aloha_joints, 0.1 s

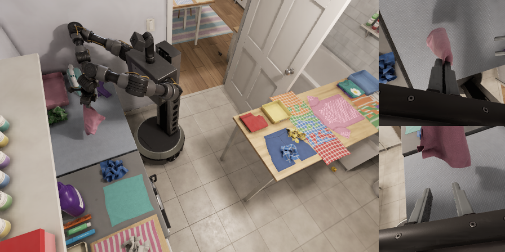R joints 119 58 -121 138 -21 -8 -78, 455 -142 1041, 37 74 -56, 90 -44 1, 35. L joints 134 8 -107 83 -69 38 122, 548 26 1182, 17 -20 -96, -76 -65 0, 2. Torso joints 679. Base. Camera 761 973 2238, -45 -34 -83, -71 70 9
[2.341, 0.131, -1.862, 1.448, -1.205, 0.658, 2.133, 0.02, 2.078, 1.011, -2.107, 2.414, -0.364, -0.140, -1.360, 0.32, 0.679, 0.000, 0.000, 0.000]

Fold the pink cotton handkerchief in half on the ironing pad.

[2.337, 0.125, -1.861, 1.432, -1.238, 0.630, 2.228, 0.03, 2.021, 0.991, -2.096, 2.422, -0.312, -0.210, -1.377, 0.32, 0.679, 0.000, 0.000, 0.000]
